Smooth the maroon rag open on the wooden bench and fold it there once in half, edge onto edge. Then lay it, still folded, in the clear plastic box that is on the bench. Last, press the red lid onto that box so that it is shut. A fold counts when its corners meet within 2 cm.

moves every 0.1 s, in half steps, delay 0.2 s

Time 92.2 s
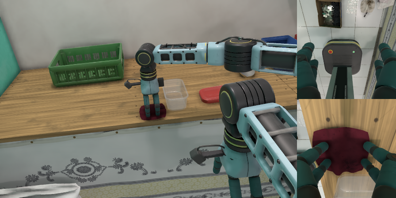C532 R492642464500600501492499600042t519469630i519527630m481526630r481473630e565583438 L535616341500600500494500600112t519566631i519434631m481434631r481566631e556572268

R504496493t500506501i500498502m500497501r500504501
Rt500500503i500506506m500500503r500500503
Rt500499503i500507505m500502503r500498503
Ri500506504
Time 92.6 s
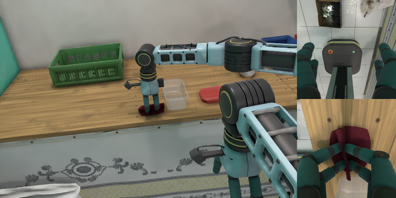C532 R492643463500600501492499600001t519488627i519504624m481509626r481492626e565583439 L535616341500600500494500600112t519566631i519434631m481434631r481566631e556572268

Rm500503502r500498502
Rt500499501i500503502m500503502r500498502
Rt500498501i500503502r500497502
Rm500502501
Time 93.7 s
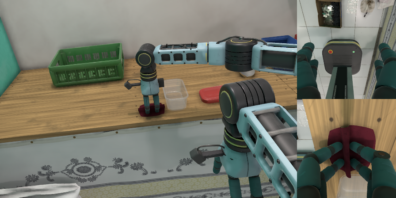C532 R492642462500600501492499600012t519485630i519514631m481514631r481487630e566583440 L535616341500600500494500600112t519566631i519434631m481434631r481566631e556572268

R502490500t500486501i500515501m500515501r500484501
R502492501t500481500i500520500m500520500r500479500
R503494503i500517500r500482500
R503496503i500510499
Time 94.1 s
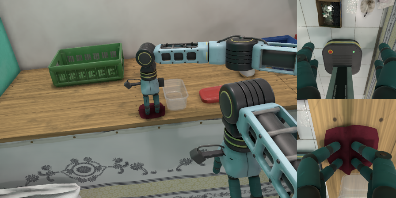C532 R492641462500600500492500600031t519475632i519522632m481523632r481478631e566583440 L535616341500600500494500600112t519566631i519434631m481434631r481566631e556572268

R503496503t500497500
R503496503
R503494503m500501500
hold
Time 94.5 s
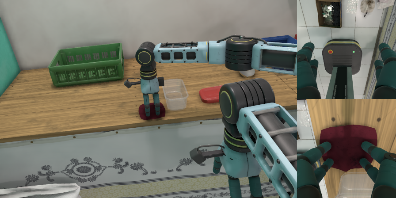C532 R492641463500600500492500600055t519464631i519535631m481535631r481464631e566583440 L535616341500600500494500600112t519566631i519434631m481434631r481566631e556572268

R502496501
hold
hold
hold
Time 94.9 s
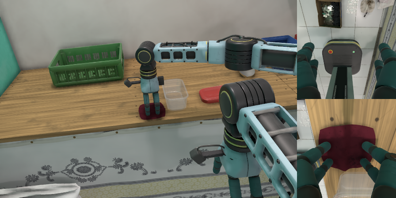C532 R492640463500600500492500600055t519464631i519536631m481536631r481464631e565583439 L535616341500600500494500600112t519566631i519434631m481434631r481566631e556572268

hold
Rt500503500i500495500m500495500r500505500
R502500500t500511498i500484497m500484497r500516497
R502500501t500502500i500497500m500497500r500503500
R502502501t500512497i500483496m500483496r500517496
R502508501t500499501i500504501m500504501r500496501
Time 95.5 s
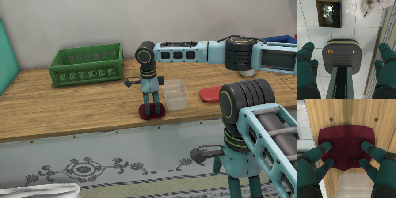C532 R492640463500600500492500600041t519470630i519528630m481528630r481472630e565583439 L535616341500600500494500600112t519566631i519434631m481434631r481566631e556572268

R504514499
R504514499
hold
hold
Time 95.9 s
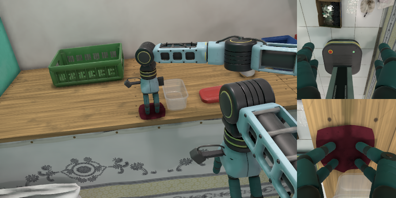C532 R492642464500600500492500600041t519471631i519528630m481528631r481472631e565583439 L535616341500600500494500600112t519566631i519434631m481434631r481566631e556572268

Rt500498500m500502500
hold
Rt500504500i500495500m500496500r500504500
R501504498
Rt500505500r500505500
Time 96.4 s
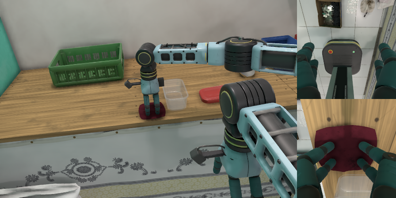C532 R492642464500600500492500600043t519470631i519530631m481529631r481470631e565583438 L535616341500600500494500600112t519566631i519434631m481434631r481566631e556572268

Rt500505500i500496500m500496500r500505500
Rt500505500i500496500m500496500r500505500
Rt500505500i500496500m500496500r500505500
Rt500505500i500496500m500496500r500505500
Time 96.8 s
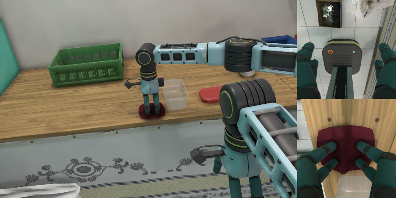C532 R492642464500600500492500600033t519476631i519525631m481525631r481475631e564583438 L535616341500600500494500600112t519566631i519434631m481434631r481566631e556572268

Rt500505500i500496500m500496500r500504500
Rt500504500i500496500m500496500r500504500
Rt500504500i500499500m500501500r500504500
Rt500504500i500502500r500504500
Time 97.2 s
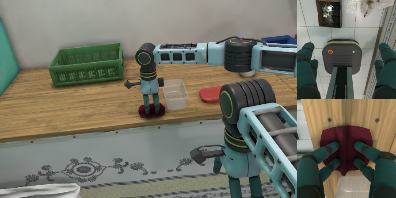C532 R492642464500600500492500600023t519481631i519521631m481521631r481480631e564583438 L535616341500600500494500600112t519566631i519434631m481434631r481566631e556572268

Rt500504500r500504500
Rt500504500r500504500
Rt500504501r500504501
Rt500504501r500499501
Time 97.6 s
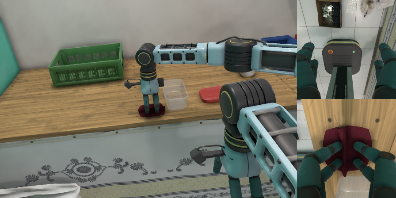C532 R492642464500600500492500600019t519486631i519521631m481522630r481484631e564583438 L535616341500600500494500600112t519566631i519434631m481434631r481566631e556572268

Rt500504501
Rt500505500r500497500
Rt500506500
Rt500505500
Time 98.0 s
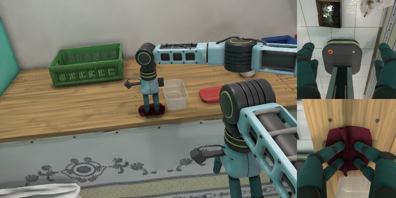C532 R492642464499600500492500600015t519491631i519522631m481522631r481486631e564583438 L535616341500600500494500600112t519566631i519434631m481434631r481566631e556572268

Rt500505500
Rt500501500i500499500r500501500
Rt500509495i500483495m500483495r500516494
Rt500518488i500468486m500468486r500530484
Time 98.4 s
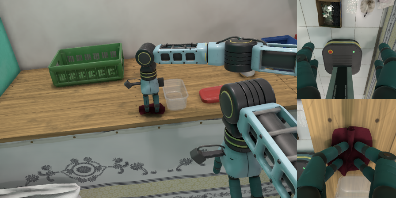C532 R492642464499600500492500600008t518497631i519522631m481522631r481485631e565583438 L535616341500600500494500600112t519566631i519434631m481434631r481566631e556572268

Rt500523483i500462477m500462477r500536475
Rt500522484m500471481r500528479
hold
Rr500528480
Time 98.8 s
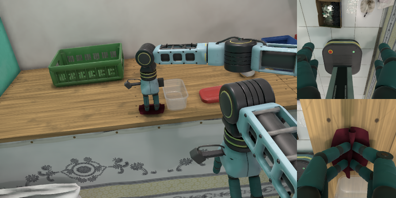C532 R492643464500600500492500600000t518501628i519516629m481511628r481496627e565584438 L535616341500600500494500600112t519566631i519434631m481434631r481566631e556572268

hold
hold
hold
hold
R504500499
hold
hold
R503498497
hold
hold
hold
hold
R504496499
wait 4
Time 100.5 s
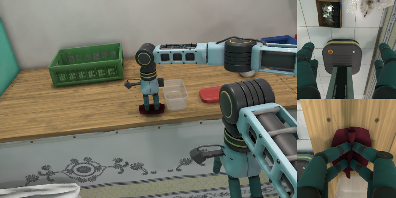C532 R492642464500600500492500600000t518501628i519516629m481511628r481496627e565583438 L535616341500600500494500600112t519566631i519434631m481434631r481566631e556572268

hold
R501488498
R501476496
R499462496500500502500
R497452497503498503500
R491450498505484503500
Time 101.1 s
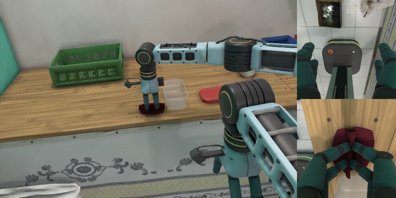C532 R492641464500600500492500600000t518501628i519516629m481511628r481496627e565582439 L535616341500600500494500600112t519566631i519434631m481434631r481566631e556572268

R485454500509468502500
R485466498513448501500
R489476499516434500500
R493484498520424497500
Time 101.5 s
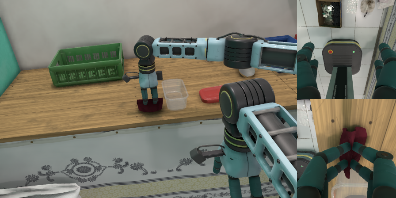C532 R490634464498600503483497598000t518501628i519515629m481511628r481496627e563580437 L535616341500600500494500600112t519566631i519434631m481434631r481566631e556572268

R494486500522420496500
R494488500521418495500e506492509
R494488500523416492500t501521485
R496490499522416490500
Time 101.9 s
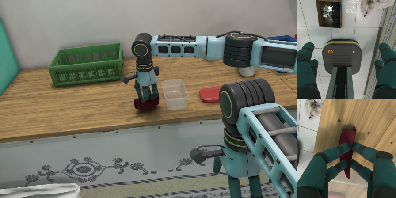C532 R488631464497599512447488584000t518501628i519515629m481511628r481496627e565579439 L535616341500600500494500600112t519566631i519434631m481434631r481566631e556572268

R496490501523418486500
R494490501523418484500
R495492503525420483500
R495492503524420481500
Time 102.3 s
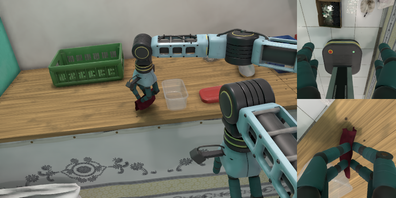C532 R487630465495597522415484551000t518501628i519515629m481511628r481496627e566578440 L535616341500600500494500600112t519566631i519434631m481434631r481566631e556572268

R495494505526420479500
R495494505525420477500
R495494505525422475500
R495496505526422473500e498494499
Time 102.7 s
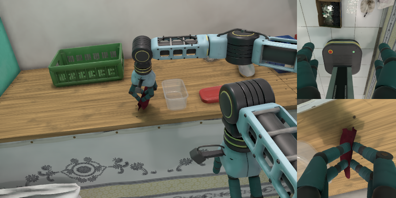C532 R486629466493595532401489509000t518501628i519515629m481511628r481496627e566578441 L535616341500600500494500600112t519566631i519434631m481434631r481566631e556572268

R496496507526424471500
R496498507527424468500
R496498507526424466500
R496498509528426466500
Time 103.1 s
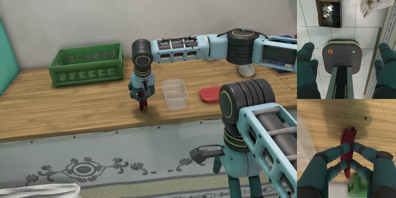C532 R485629467491591541405505468000t518502628i519515629m481511628r481496627e566577441 L535616341500600500494500600112t519566631i519434631m481434631r481566631e556571268

R496498507528426464500
R496498509527428462500
R496498509529430460500
R498500507528430458500
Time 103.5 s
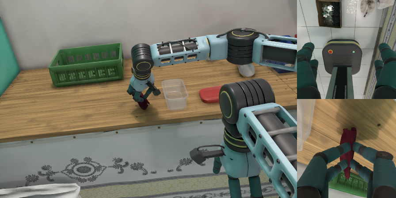C532 R484629469489586550428528437000t518502628i519515629m481511628r481496627e566577441 L535616341500600500494500600112t519566631i519434631m481434631r481566631e556571268

R498500507530432457500
R496500507530432455500e494494493 Le500498502
R496500509529434453500
R496498509531436451500
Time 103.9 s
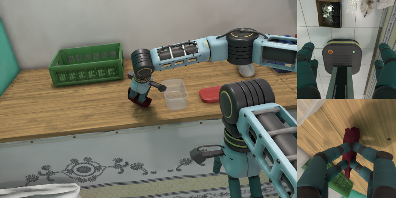C532 R483629471488580558463551422000t518502628i519515629m481511628r481496627e566577440 L535616341500600500494500600112t519566631i519434631m481434631r481566631e556571268

R498498507529440451500
R497498505522456463500
R500498502513474478500
hold
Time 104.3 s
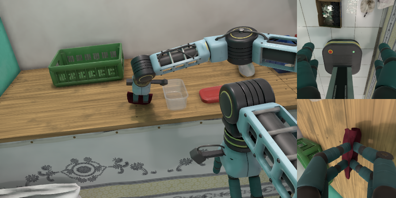C532 R482629473486574566505567426000t518502628i519515629m481511628r481496627e565576440 L535616341500600500494500600112t519566631i519434631m481434631r481566631e556571268

hold
hold
hold
R506512482
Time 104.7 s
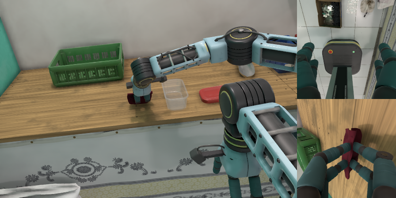C532 R482629473486572568515569429000t518502628i519515629m481511628r481496627e565576439 L535616341500600500494500600112t519566631i519434631m481434631r481566631e556571268

R509526463
R513540447
R514544441
R514540443496500499500
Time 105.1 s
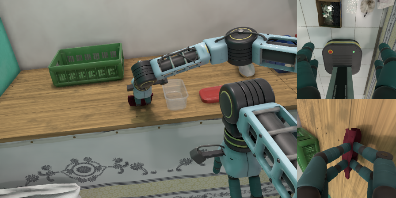C532 R482632469486572568515569429000t518502628i519515629m481511628r481496627e565577440 L535616341500600500494500600112t519566631i519434631m481434631r481566631e556571268

R514532449493500498500
R513524453489500499500
R511522456489500497500
R508516467491500498500
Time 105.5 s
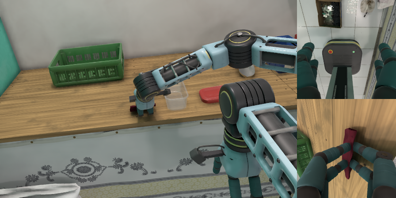C532 R484638461486574566515568428000t518502628i519515629m481511628r481496627e565579439 L535616341500600500494500600112t519566631i519434631m481434631r481566631e556571268

hold
hold
hold
hold
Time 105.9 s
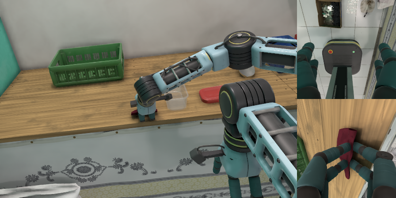C532 R485640457487576563515565425000t518502628i519515629m481511628r481496627e565580439 L535616341500600500494500600112t519566631i519434631m481434631r481566631e556571268

hold
R502494500t501518488i500468481m500473484r500525483
Rt500505496i500479492m500484494r500512494
Rt500488502i500495500m500499502r500494502
Rt500483503i500501502m500505503r500488504
R501496498t500483503m500506503r500487504
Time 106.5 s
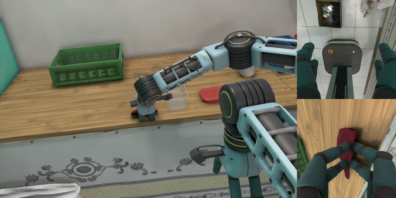C532 R485640457487576563516565425000t518498628i519514630m481511629r481495628e565580439 L535616341500600500494500600112t519566631i519434631m481434631r481566631e556571268

hold
Rt500497501r500496501
Rm500501500
Rt500502500r500501500
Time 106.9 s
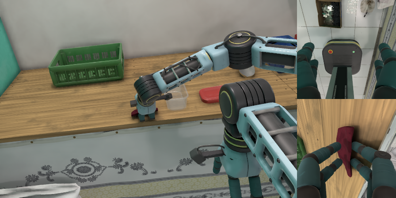C532 R485640457487576563516565425017t518483631i519516631m481516631r481483631e565580439 L535616341500600500494500600112t519566631i519434631m481434631r481566631e556571268

hold
R503498497
R506494484
R509486471
R510470460
R510456458497504503500t500498500i500502500m500502500r500498500
R507452471489518513500e502480500
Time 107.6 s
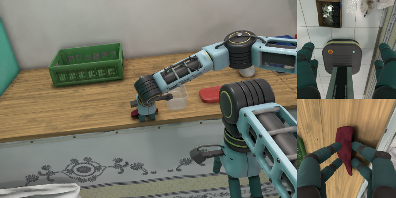C532 R486639454487576563516565425016t518484631i519516631m481516631r481484631e565579439 L535616341500600500494500600112t519566631i519434631m481434631r481566631e556571268

R505456486479536524500t500495500i500505500m500505500r500495500e500484502
R500466502474552534500e503490503
R499476511469562539500t500495500i500505500m500505500r500495500e503494503
R498482517467568540500t500496500i500504500m500504500r500496500
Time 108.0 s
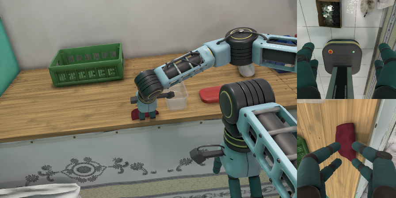C532 R486632450488579560503561420022t518481631i519519631m481519631r481481632e566576440 L535616341500600500494500600112t519566631i519434631m481434631r481566631e556571268

R497488519467572540500
R498494523466574538500
R498498523468576535500
R498500525469578533500
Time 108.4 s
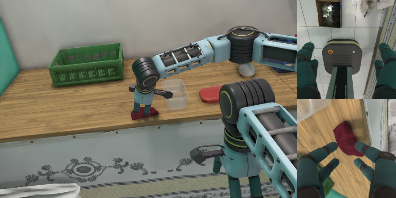C532 R486630453490586549463543418031t518476631i519523632m481524631r481477632e566576441 L535616341500600500494500600112t519566631i519434631m481434631r481566631e556571268

R498500523468578529500
R496498524470578526500
R496500524469580524500
R498500523471580522500
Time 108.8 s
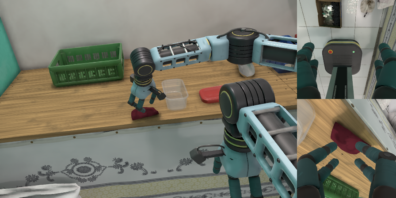C532 R485630456493592537426520436032t518476631i519524632m481524631r481476632e566577440 L535616341500600500494500600112t519566631i519434631m481434631r481566631e556571268

R497500521472578520500
R500498515481558513500
hold
R502498501
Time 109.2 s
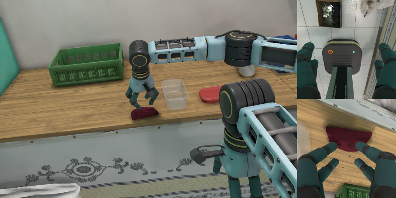C532 R484631460495597525405503470032t518476631i519524632m481524631r481476632e563578437 L535616341500600500494500600112t519566631i519434631m481434631r481566631e556571268

hold
hold
hold
R499500502492520510500i500501500r500499500
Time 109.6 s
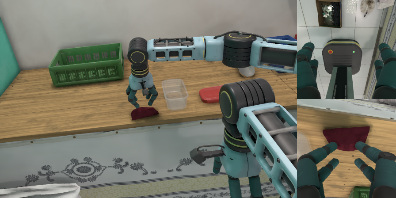C532 R484631460496597522402500480032t518476631i519524632m481524631r481476632e563578437 L535616341500600500494500600112t519566631i519434631m481434631r481566631e556571268

R497500505485542520500
R494502508478558526500
R494502510474566529500e516502521
R492502510472568528500
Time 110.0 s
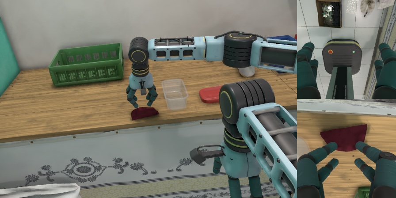C532 R483631461492598517400492496033t518476631i519525632m481524631r481476632e564579438 L535616341500600500494500600112t519566631i519434631m481434631r481566631e556571268

R492502510470570528500
R492502510470570526500
R492502510467570525500
R494504510464568522500
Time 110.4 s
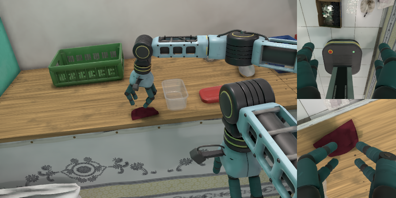C532 R482632462482598507408480533033t518476631i519525632m481524631r481475632e567579441 L535616341500600500494500600112t519566631i519434631m481434631r481566631e556571268

R494504508462568520500
R494506510461568518500
R494506508461568516500
R496508507458566515500
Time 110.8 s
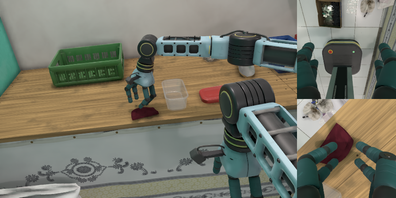C532 R480633464472596497429481568033t518476631i519525632m481524631r481475632e569581444 L535616341500600500494500600112t519566631i519434631m481434631r481566631e556571268

R498510507456566513500
R499514504457562511500
R500518502459556509500
R502520500470540506500
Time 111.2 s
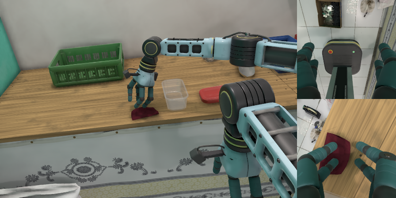C532 R479635465463592488458495591033t518476631i519525632m481524631r481475632e572584446 L535616341500600500494500600112t519566631i519434631m481434631r481566631e556571268

R502522500
R504522499
R504520499
R503514497
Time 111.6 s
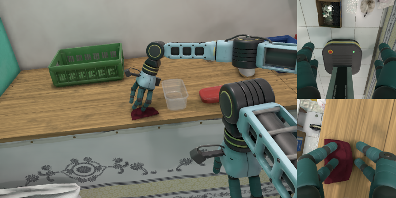C532 R479638465458589483474507596033t518476631i519525632m481524631r481475632e573586447 L535616341500600500494500600112t519566631i519434631m481434631r481566631e556571268

R501506498t500506500i500494500m500495500r500506500
R502504500
R500504502t500506500i500494500r500506500
R501504504i500495500m500495500r500504500
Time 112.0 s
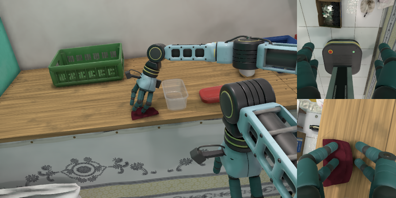C532 R479640465458589483475506597025t518480631i519521632m481523631r481479632e573586446 L535616341500600500494500600112t519566631i519434631m481434631r481566631e556571268

R501504504m500495500
R499504504t500503499i500495498m500496499r500505498
R499504504t500501500i500499500m500495500r500501500
R501502504
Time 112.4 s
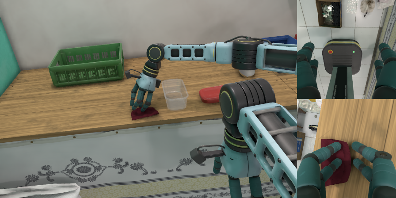C532 R478640466458589483475506597017t518483631i519516631m481519631r481483631e572586445 L535616341500600500494500600112t519566631i519434631m481434631r481566631e556571268

Rm500496500r500499500
R502502500i500501500m500497501
hold
hold
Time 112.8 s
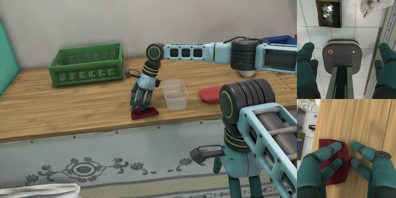C532 R478640467458589483475506597016t518484631i519516631m481516631r481484631e571586445 L535616341500600500494500600112t519566631i519434631m481434631r481566631e556571268

Rm500499500
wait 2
R503492497t500498500i500501500m500501500r500498500
R503484495t500495500i500505500m500506500r500495500
R505482495500500498500m500507500
R506482492499500496500t500495500i500505500m500506500r500495500
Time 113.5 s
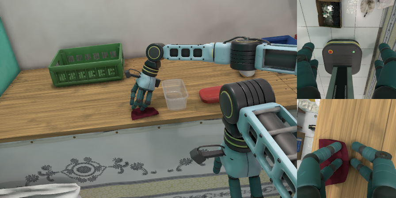C532 R478639467458589483474507596020t518482631i519518631m481517631r481482631e571586445 L535616341500600500494500600112t519566631i519434631m481434631r481566631e556571268

R508488490500500492500t500495500i500505500m500506500r500495500
R509494487500500492500t500495500i500505500m500505500r500495500
R509498487499498490500t500494500i500507500m500506500r500494500
R510498489501498489500m500505500r500495500
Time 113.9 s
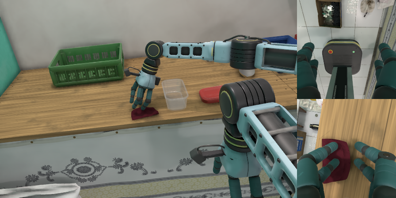C532 R479638466461590483475508596032t518475631i519524631m481525631r481476631e571585444 L535616341500600500494500600112t519566631i519434631m481434631r481566631e556571268

R510498489501498489500t500497500r500496500
R509496487501500489500
R509498487499500490500
R510498489500500492500
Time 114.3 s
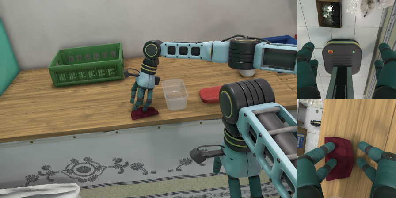C532 R480638465466592483474509596042t518471631i519529631m481529631r481471631e569584443 L535616341500600500494500600112t519566631i519434631m481434631r481566631e556571268

R508504492500500494500
R506508492
R505512495
R503514497
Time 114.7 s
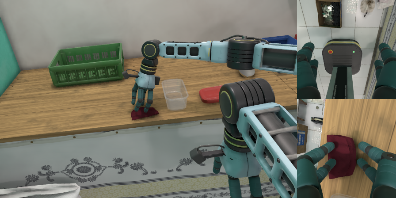C532 R481638464470594483475510596042t518471631i519529631m481529631r481471631e568584442 L535616341500600500494500600112t519566631i519434631m481434631r481566631e556571268

hold
hold
hold
hold
